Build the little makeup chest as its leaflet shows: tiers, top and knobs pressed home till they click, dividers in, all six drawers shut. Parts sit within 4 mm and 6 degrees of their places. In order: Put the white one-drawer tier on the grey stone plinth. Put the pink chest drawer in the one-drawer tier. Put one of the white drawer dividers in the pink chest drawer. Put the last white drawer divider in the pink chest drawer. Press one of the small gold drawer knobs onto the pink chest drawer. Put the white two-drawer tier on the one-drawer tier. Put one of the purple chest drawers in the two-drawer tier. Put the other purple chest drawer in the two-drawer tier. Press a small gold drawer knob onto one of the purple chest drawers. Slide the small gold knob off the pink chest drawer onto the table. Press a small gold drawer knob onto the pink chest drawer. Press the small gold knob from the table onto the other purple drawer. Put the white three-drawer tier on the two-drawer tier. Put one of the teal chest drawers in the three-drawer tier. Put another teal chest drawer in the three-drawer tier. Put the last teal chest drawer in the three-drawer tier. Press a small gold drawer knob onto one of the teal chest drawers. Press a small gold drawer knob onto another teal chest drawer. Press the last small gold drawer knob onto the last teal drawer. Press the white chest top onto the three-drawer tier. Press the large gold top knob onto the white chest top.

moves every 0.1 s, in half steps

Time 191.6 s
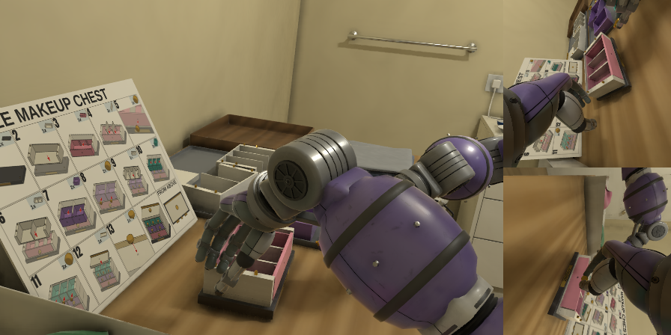C519 R538589426421556524469496405002t516534624i516558625m506545562r490543556e629570497 L499586394458590494515500401036t515479624i521427625m504428625r487428621e575570334

R485522474512488503500 L501504502
R487520485505494503500
R488520491502498500500
R489522495
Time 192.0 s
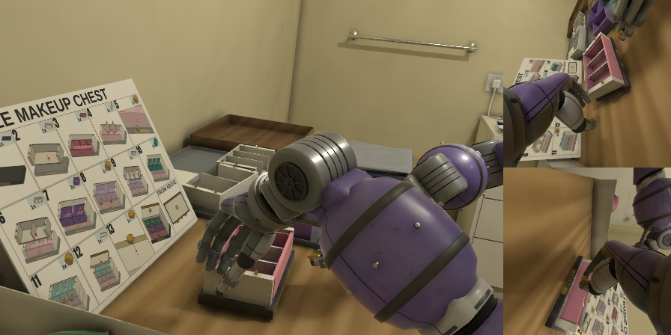C519 R535593423419554523473500404002t516534624i516558625m506545562r490543556e626571494 L499586394458590494515500401036t515479624i521427625m504428625r487428621e575570334

R488520497
R493516496
R495510497
hold
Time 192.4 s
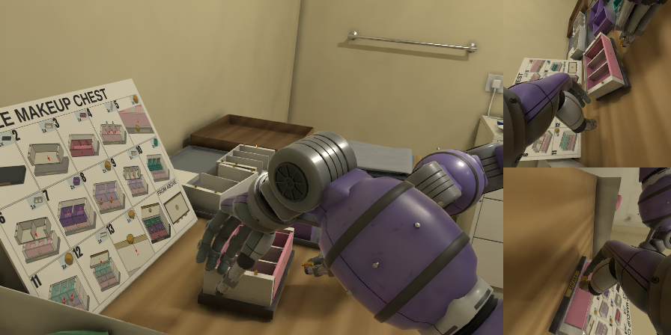C519 R534596422419555523473500404002t516534624i516558625m506545562r490543556e625572492 L499586394458590494515500401036t515479624i521427625m504428625r487428621e575570334

hold
R500500502
hold
R500500500502500500500
R500500500
hold
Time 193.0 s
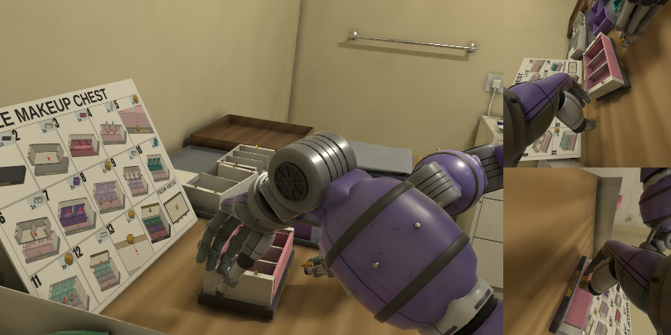C519 R534596423419554523473500404002t516534624i516558625m506545562r490543556e625572492 L499586394458590494515500401036t515479624i521427625m504428625r487428621e575570334

R496500501500498500500
R494500501498496500500
R489500502499494498500t500514496
R487502501500494498500
